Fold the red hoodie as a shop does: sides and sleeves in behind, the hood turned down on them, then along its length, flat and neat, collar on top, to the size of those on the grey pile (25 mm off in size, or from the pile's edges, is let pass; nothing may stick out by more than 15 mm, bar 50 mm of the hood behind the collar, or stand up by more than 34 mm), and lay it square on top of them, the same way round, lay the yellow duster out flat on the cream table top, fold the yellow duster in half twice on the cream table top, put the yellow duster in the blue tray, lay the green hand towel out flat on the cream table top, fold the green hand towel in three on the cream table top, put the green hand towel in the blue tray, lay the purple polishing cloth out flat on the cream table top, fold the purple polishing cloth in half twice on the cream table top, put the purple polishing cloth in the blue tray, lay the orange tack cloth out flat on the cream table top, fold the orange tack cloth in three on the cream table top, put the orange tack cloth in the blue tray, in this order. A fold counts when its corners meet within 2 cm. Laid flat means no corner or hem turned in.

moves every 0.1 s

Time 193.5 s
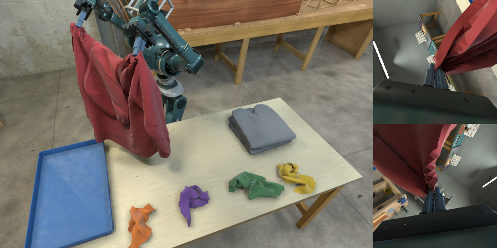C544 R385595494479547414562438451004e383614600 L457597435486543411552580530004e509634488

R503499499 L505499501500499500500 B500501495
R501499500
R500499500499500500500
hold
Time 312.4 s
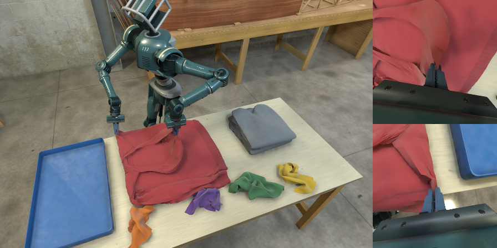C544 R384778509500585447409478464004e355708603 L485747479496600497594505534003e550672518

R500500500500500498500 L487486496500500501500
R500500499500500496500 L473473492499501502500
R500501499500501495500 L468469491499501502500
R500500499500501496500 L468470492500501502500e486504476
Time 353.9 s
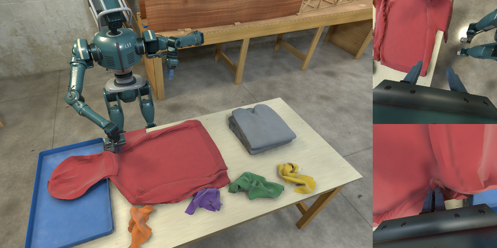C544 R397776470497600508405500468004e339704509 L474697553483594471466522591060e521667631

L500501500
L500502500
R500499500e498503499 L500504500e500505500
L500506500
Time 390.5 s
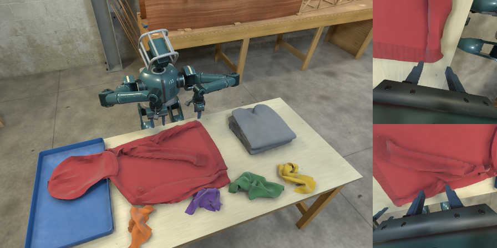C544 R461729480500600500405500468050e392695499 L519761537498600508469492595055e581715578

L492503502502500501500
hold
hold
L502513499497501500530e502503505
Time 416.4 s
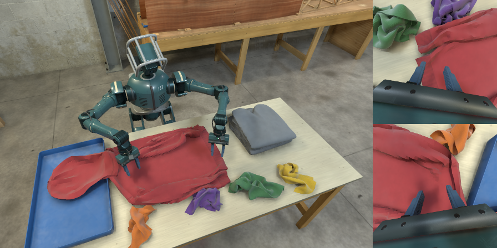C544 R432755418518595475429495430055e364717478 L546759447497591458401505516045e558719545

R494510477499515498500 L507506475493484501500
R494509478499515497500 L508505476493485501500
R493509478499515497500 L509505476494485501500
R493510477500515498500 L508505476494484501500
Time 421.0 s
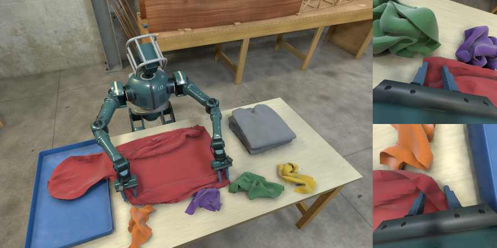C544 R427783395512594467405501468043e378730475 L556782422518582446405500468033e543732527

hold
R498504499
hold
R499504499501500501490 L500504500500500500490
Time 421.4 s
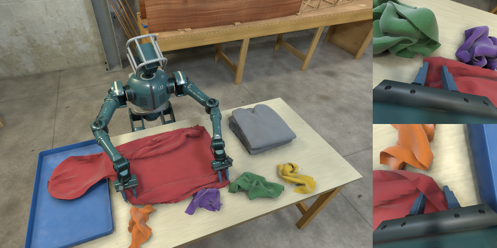C544 R427783395512594467405501468039e378730475 L556782422518582446405500468029e542732526

R498504499501500501490
R498504499500501501493
L501505500501500500497
R497504499500500501490 L502505500501500500490
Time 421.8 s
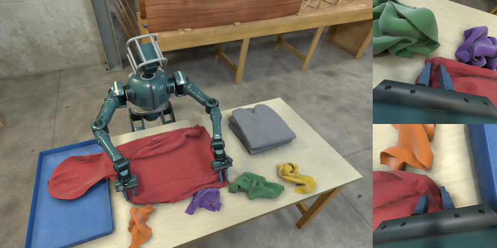C544 R428783395512594467405501468028e379730475 L556782422518582445405499468022e543732526

R497505499500500501490 L501504500501500500490
R497505499500501501493
L501505500501500500497
hold
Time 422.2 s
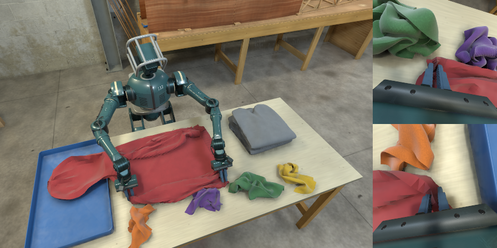C544 R428783395513594467405502468015e378730475 L556782422518582445405499468010e543732526

hold
R497505499501500502493 L500505500501500500495
R497505499501500502493 L500505500501500500495
hold
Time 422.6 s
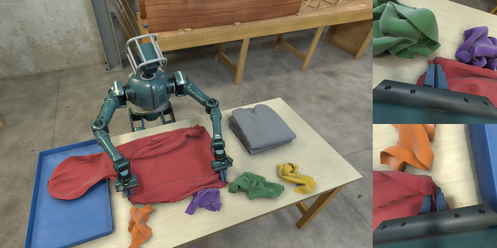C544 R428783395512594468405501468008e379730475 L556782422518582445405499468005e543732526

hold
hold
R497504498 L500505500501500500490
hold
hold
R498505499
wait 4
R498504499 L500506499
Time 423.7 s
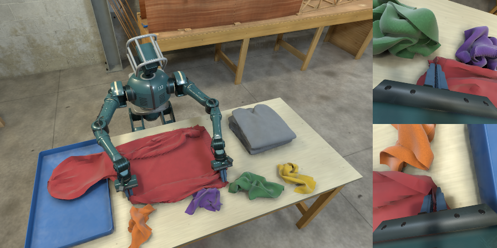C544 R428783395512594468405501468008e379730475 L556782422518582445405499468004e543732526

hold
L500505500
R498505499
hold
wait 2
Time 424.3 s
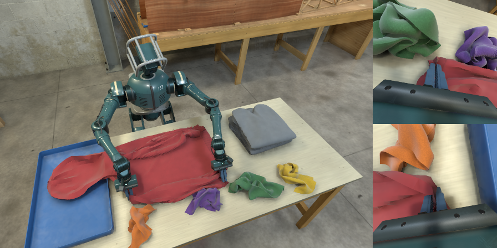C544 R428783395512594468405501468008e379730475 L556782421518582445405499468004e542732526

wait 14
L500506500
hold
L500505500
hold
hold
hold
hold
hold
R498504499 L500506500
hold
R498505499 L500505500
hold
hold
hold
hold
hold
hold
hold
R497495502499500500500 L498492504
R496485504 L495478508
R496478506 L494467510
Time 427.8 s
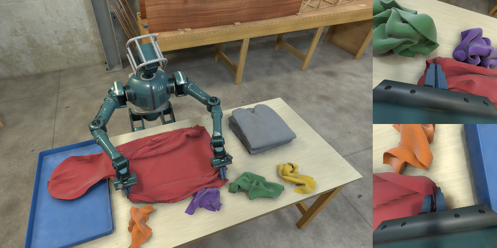C544 R427779396512594467405501468007e376729475 L554776424518582446405500468004e545729528

R497475506499500500500 L495465511501499499500
R497476505498500500500 L495467511
R497478505 L493468511
R496485508498500500500 L490471515
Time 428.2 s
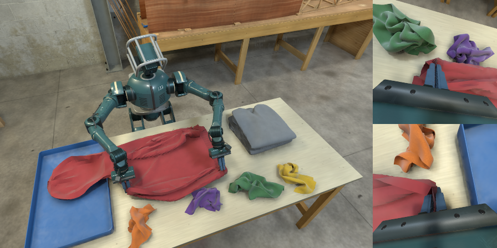C544 R425769399512593465405500468007e371724476 L552762429519582447406501467004e549722532

R496492511498500500500 L486475518
R495495512498501500500 L485476519
R496495512498500499500 L486476518
R496496512498500499500 L486476518
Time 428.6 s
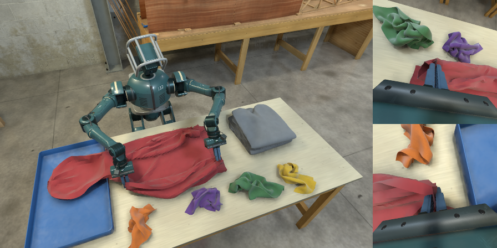C544 R424766404513591461405500468007e364723477 L545751437519582447406501467004e553716538

R496496512498500499500 L485477518
R496496513498500500500 L485477518
R496495513498500500500 L484476519
R496495512498500499500 L483476519
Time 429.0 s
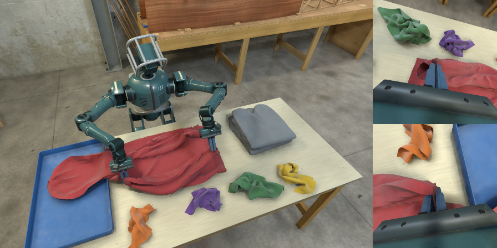C544 R422764410514590458405499468007e357722480 L538740445519582446406501467004e555711543

R496495512498500499500 L484476519
R496496512498500499500 L485476518
R496496512 L485476518
R497500511499500500500 L481480519e499486507
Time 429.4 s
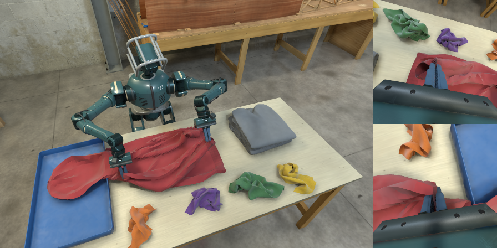C544 R420762415515588456405500468007e351722482 L531729453519582446406500467004e555706546

R497505510498500500500 L478485520
R497508509498500499500 L476487521
R497507508498500499500 L477487522
R497507508 L477487522
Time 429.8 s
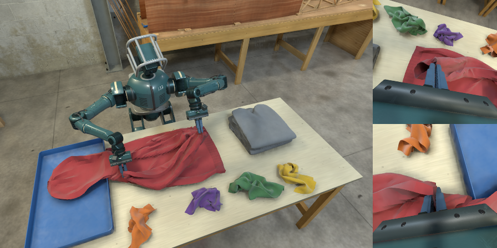C544 R419765419516587453405500468007e347723484 L520723463519582446406501467004e555701548

R497506509499500500500 L477487522
R497506508498500499500 L477487521
R496507508498500499500 L477488521
R497508508498500500500 L477488521
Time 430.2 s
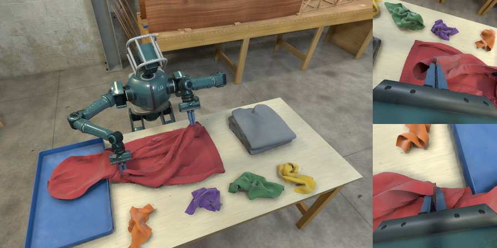C544 R417768423517585450405500468007e343725486 L510718472519582446406501467004e553697549

R497508508498500500500 L477488522
R497507508498500499500 L477488522
R497506508 L476488522e491485502
R497506509499500500500 L477487522
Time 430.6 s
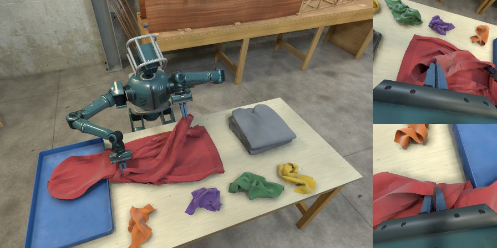C544 R416771426517584448405500468007e340727488 L499712482519582446406501467004e550691549

R497507510498500500500 L478486522
R497507509498500499500 L476486522
R498506507498500499500 L478488520
R498504504 L486493512
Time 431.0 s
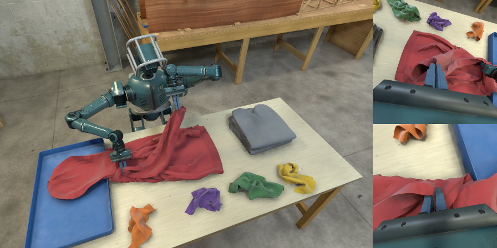C544 R415774430518582446405500468007e337728491 L489707491519582446406501467004e545685549

R500502502e499497501 L496498504
hold
hold
hold
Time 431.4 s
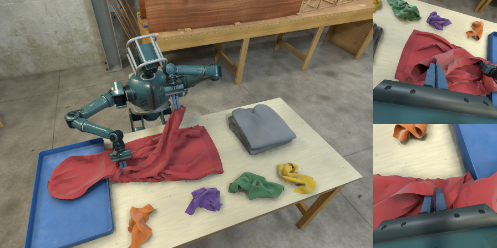C544 R415774430518582446405500468007e337728491 L489707491519582447406501467004e544684549

hold
L500500500
hold
hold
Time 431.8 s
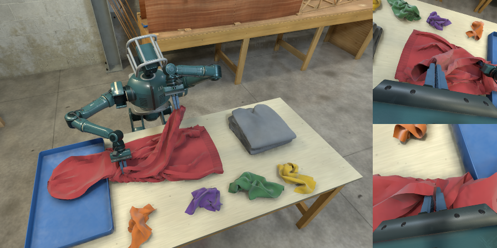C544 R415774430518582446405500468007e337728491 L489707491519582447406501467004e544684549

hold
hold
hold
hold
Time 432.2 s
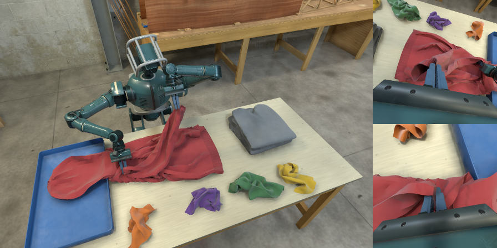C544 R415774430518582446405500468007e337728491 L489707491519582447406501467004e544684549

hold
hold
hold
hold
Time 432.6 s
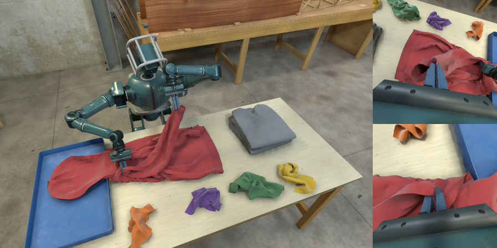C544 R415774430518582446405500468007e337728491 L489707491519582447406501467004e544684549

L489496504500504506500
L478492509500507513500
L475491511501508515500
L475491511501509515500
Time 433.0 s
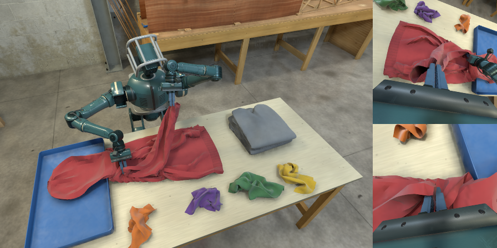C544 R415774430518582446405500468007e337728491 L480704495499584446404484477004e545685550

L475491511501508515500
L475490511501508515500
L475490511501509515500
L476490511501509515500
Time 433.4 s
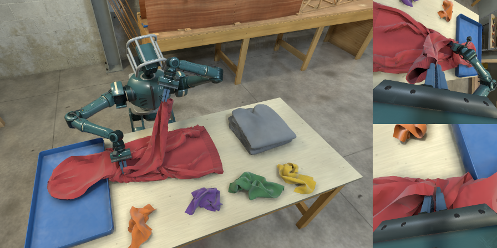C544 R415774430518582446405500468007e337728491 L470700499476582448407465487004e547688549

L476490512501508515500e504505499
L475490512501508515500
L476490511501508515500
L478490510501508514500
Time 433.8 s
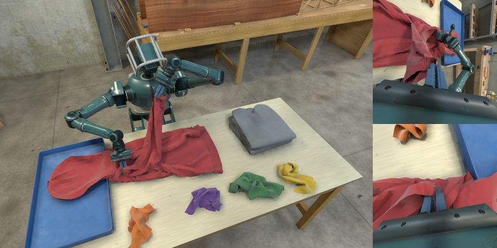C544 R415775430518582446405500468007e337727491 L458695504450573454418443499004e549691547

L487492507500505509500
hold
hold
hold
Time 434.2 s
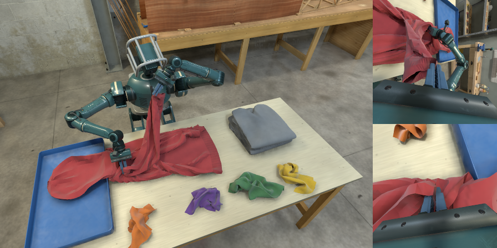C544 R415775430518582446405500468007e337727491 L456694505445571456421439501004e549693547

hold
L500500500
hold
hold
hold
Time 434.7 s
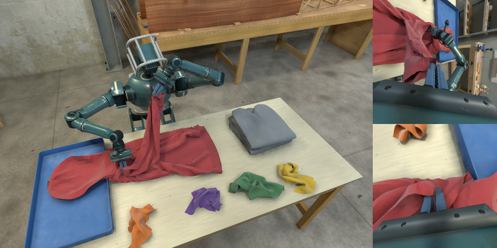C544 R415774430518582446405500468007e337727491 L456694505445571456421439501004e549693547

hold
hold
L512510500501499499500
L524519500502497498500
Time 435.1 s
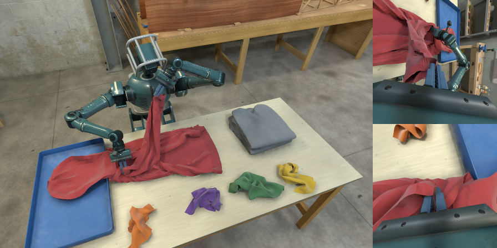C544 R415775430518582446405500468007e337727491 L460697505446572456420440499004e551694548

L529521501503496498500
L528520502503497497500
L527520501503497497500
L528520500503496497500
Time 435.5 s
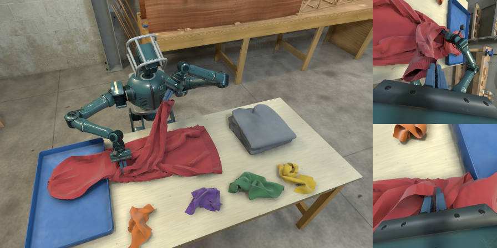C544 R415774430518582446405500468007e337727491 L472706506451575456418443492004e558701554

L530521500503496497500
L529521501503496497500
L529520501503496497500
L530519501503496497500
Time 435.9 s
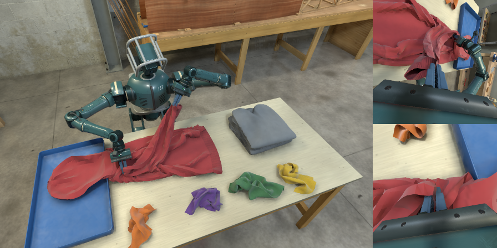C544 R415774430518582446405500468007e337727491 L485715506457579457417447485003e564708562

L530519502503496497500
L528520502503496497500
L525522499503498497500
L523524495
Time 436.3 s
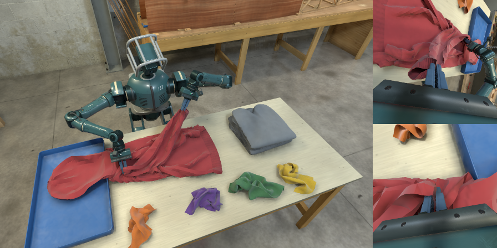C544 R415774430518582446405500468007e337727491 L497724507462583458415451480003e568715571

L522526493502500498500
L521527493503500497500e504509513
L521526492
L522526492502499498500
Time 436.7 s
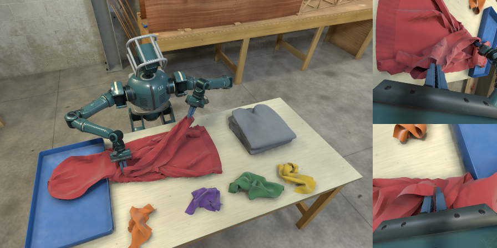C544 R415775430518582446405500468007e337727491 L507736503464585461414454479003e570720577

L522526493502499498500
L521526494502500498500
L521525494502500498500
L521526494502500498500
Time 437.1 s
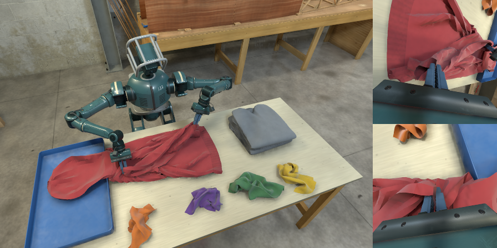C544 R415774430518582446405500468007e337727491 L515747501466587464413456477003e571725581

L523526494502500498500
L523526493502500498500
L518526491502500499500
L513527490502500501500
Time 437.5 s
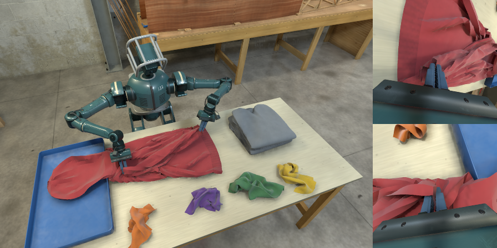C544 R415774430518582446405500468007e337727491 L525758498467588467412459476003e571728583

L511527489502500502500
L512527488503500502500
L512527487503501502500
L510526488502501502500
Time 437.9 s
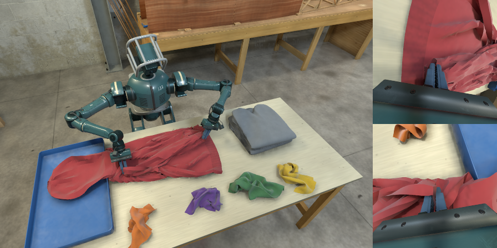C544 R415774430518582446405500468007e337727491 L530772492463588471414456475003e571731580

L506515493501500501500
L502504498
hold
hold
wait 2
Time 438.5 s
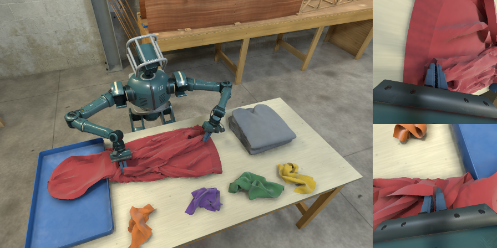C544 R415774430518582446405500468007e337727491 L531775491463588471414456475003e571733579

L500500501500500500527
hold
L500500500
hold
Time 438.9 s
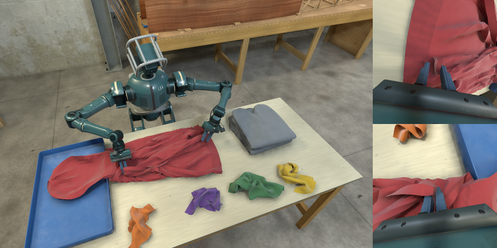C544 R415774430518582446405500468007e337727491 L531775491463588471414456475030e571733579

hold
hold
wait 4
L502492501
L507478503
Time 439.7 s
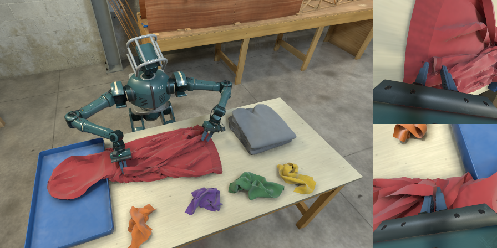C544 R415775430518582446405500468007e337727491 L532772491463588471414456475030e571732579

L510469504e501489503
L510466504
L511477492499499497530
L511494472498498491500
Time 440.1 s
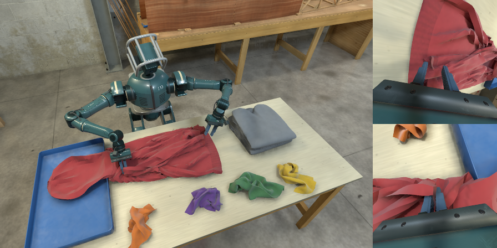C544 R415774430518582446405500468007e337727491 L537760489466589470413459475040e571728579

L511504459498498488500
L511506455497497487500
L512506456497497486500
L512507456497497486500e487493464
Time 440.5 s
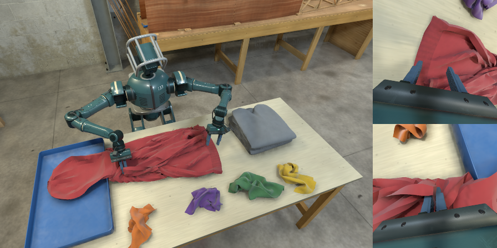C544 R415774430518582446405500468007e337727491 L542763470486593466407476472060e567727562

L512507456496497486500
L513507456496497486500
L513507456497497486500
L512506455496497486500
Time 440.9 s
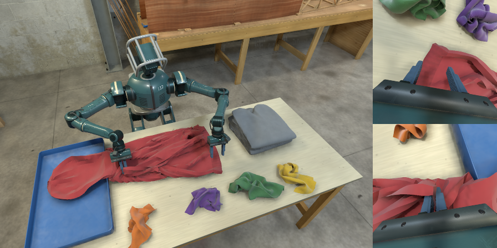C544 R415774430518582446405500468007e337727491 L548766451506592462405494469060e560725547

L508504465497498489500
L504502484
hold
L500500500499500499500
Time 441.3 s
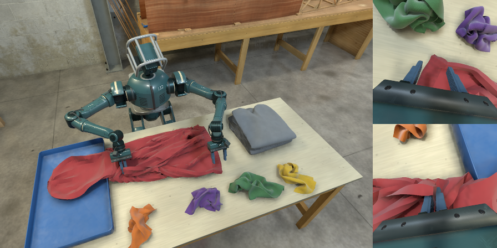C544 R415774430518582446405500468007e337727491 L550766444513591461405500468060e555725539

hold
hold
L504519491499500500505
L507536484
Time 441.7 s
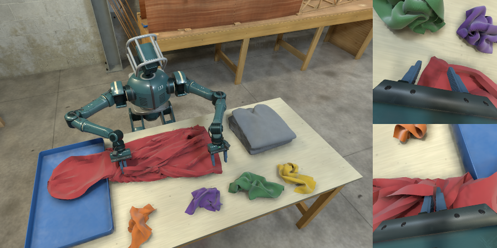C544 R415774430518582446405500468007e337727491 L551772442514591460405500468065e555726539

L505534488
L501520496
L499515500
L500515500
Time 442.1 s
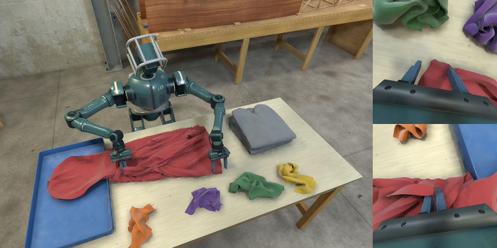C544 R415774430518582446405500468007e337727491 L551782440514591460405500468065e553732536

L500509500
L500503500
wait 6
L500503500
hold
